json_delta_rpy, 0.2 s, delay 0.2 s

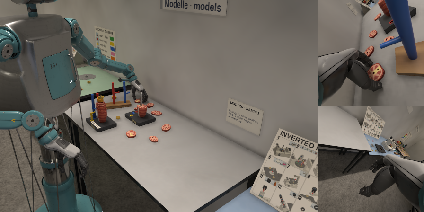R 367 -370 151, 1 0 -100, 100 0 1, 65, tips 15 7 125, 21 87 126, 4 87 125. L 286 616 14, 1 0 -100, -94 34 -1, 64, tips 15 -7 124, 21 -86 126, 4 -86 125. Base. Camera 851 -1048 750, -22 89 -41, 97 25 0

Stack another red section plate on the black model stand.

{"left": {"grip": 0.40, "thumb": {"thumb_x": 0.0, "thumb_y": -1.6, "thumb_z": 0.0}, "index": {"index_x": 0.0, "index_y": 4.0, "index_z": -0.2}, "middle": {"middle_x": 0.0, "middle_y": 3.7, "middle_z": 0.0}}}
